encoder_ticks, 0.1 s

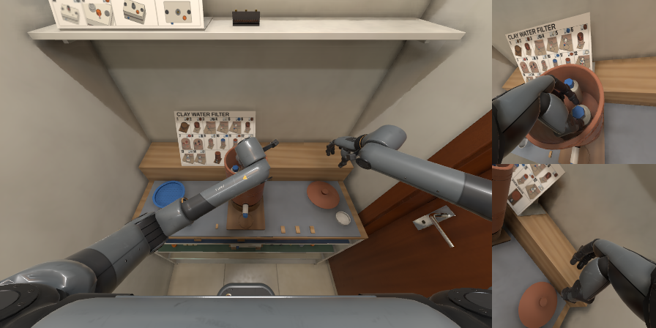R joints 24 84 -43 110 56 -40 28, 586 -375 366, 5 -10 -99, 96 27 2, 52, tips 17 12 124, 27 81 125, 6 81 124, -13 41 66. L joints 34 15 -51 98 8 -92 99, 563 -33 335, 1 -33 -95, -84 -52 17, 17, tips 16 -23 123, 26 -70 125, 6 -44 75, -13 -40 66. Torso joints 925. Base. Head 0 50. Camera 127 0 876, 64 0 -77, 0 -100 0
2326,3003,1561,3300,2681,1597,2365,52,17,12,124,27,81,125,6,81,124,-13,41,66,2435,2217,1464,3164,2134,1001,3172,17,16,-23,123,26,-70,125,6,-44,75,-13,-40,66,925,0,0,2048,2048,2617

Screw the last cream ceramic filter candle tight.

2326,3004,1561,3300,2681,1597,2365,52,17,13,124,27,81,125,6,81,124,-13,41,66,2434,2216,1463,3165,2133,1000,3173,11,16,-28,123,25,-66,125,6,-44,74,-13,-40,66,925,0,0,2048,2050,2617
